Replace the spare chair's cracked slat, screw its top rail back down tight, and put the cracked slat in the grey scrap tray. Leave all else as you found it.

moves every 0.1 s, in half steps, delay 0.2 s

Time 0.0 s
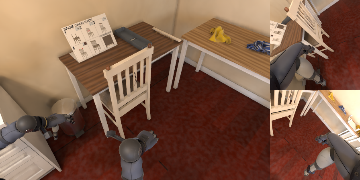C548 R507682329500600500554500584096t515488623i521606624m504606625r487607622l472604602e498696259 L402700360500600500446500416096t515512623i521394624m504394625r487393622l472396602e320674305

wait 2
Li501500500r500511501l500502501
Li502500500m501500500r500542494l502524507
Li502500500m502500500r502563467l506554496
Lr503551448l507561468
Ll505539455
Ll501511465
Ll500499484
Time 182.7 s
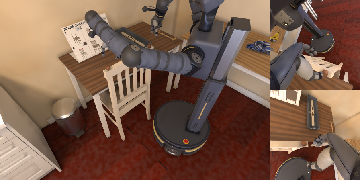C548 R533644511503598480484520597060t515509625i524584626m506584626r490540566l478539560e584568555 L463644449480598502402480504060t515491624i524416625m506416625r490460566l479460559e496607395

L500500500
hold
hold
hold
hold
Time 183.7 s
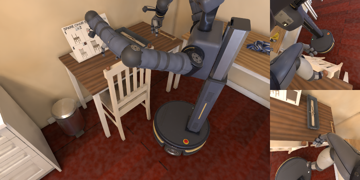C548 R533644511503598480484520597060t515509625i524584626m506584626r490540566l478539560e584568555 L463644449480598502402480504060t515491624i524416625m506416625r490460566l478461560e496607394

hold
hold
hold
hold
hold
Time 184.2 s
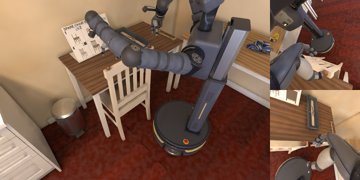C548 R533644511503598480484520597060t515509625i524584626m506584626r490540566l478539560e584568555 L463644449480598502402480504060t515491624i524416625m506416625r490460566l478461560e496607394

done
